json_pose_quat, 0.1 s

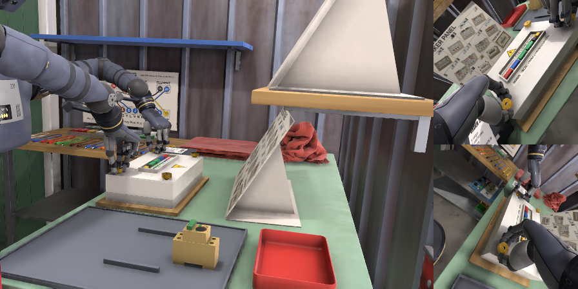R 435 -16 921, 0 0 -100, 18 98 0, 18, tips 14 29 124, 24 63 125, 6 62 125, -10 42 56, -22 42 51. L 468 255 920, -1 0 -100, -87 50 1, 18, tips 14 -30 124, 24 -62 125, 7 -64 125, -10 -41 57, -22 -42 51. Base. Camera 774 -968 1192, -8 98 -19, 99 9 5
{"right": {"position": [0.435, -0.016, 0.921], "rotation": [0.002, 0.093, 0.996, -0.002], "gripper": 0.018, "thumb": [0.014, 0.029, 0.124], "index": [0.024, 0.063, 0.125], "middle": [0.006, 0.062, 0.125], "ring": [-0.010, 0.042, 0.056], "little": [-0.022, 0.042, 0.051]}, "left": {"position": [0.468, 0.255, 0.920], "rotation": [0.004, 0.500, -0.866, -0.003], "gripper": 0.018, "thumb": [0.014, -0.030, 0.124], "index": [0.024, -0.062, 0.125], "middle": [0.007, -0.064, 0.125], "ring": [-0.010, -0.041, 0.057], "little": [-0.022, -0.042, 0.051]}, "base": [0.000, 0.000, 0.000]}

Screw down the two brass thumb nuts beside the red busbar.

{"right": {"position": [0.434, -0.016, 0.921], "rotation": [0.002, 0.209, 0.978, -0.002], "gripper": 0.003, "thumb": [0.018, 0.044, 0.120], "index": [0.023, 0.055, 0.123], "middle": [0.006, 0.056, 0.123], "ring": [-0.010, 0.042, 0.057], "little": [-0.021, 0.042, 0.051]}, "left": {"position": [0.468, 0.254, 0.920], "rotation": [0.003, 0.391, -0.921, -0.004], "gripper": 0.004, "thumb": [0.016, -0.045, 0.120], "index": [0.023, -0.056, 0.123], "middle": [0.006, -0.056, 0.122], "ring": [-0.010, -0.043, 0.056], "little": [-0.021, -0.042, 0.051]}}
